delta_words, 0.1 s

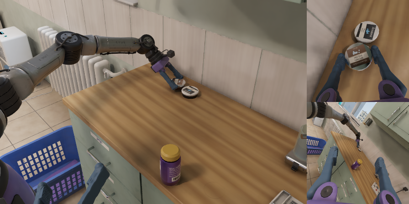R -143 384 329, 6 7 100, 91 -41 -3, 100. L 88 644 1104, 64 73 -23, -35 0 -94, 69. Camera 1535, -1 56 83, 100 2 0

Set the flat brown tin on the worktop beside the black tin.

R right 0 L down 7 tipaway 0 close 12
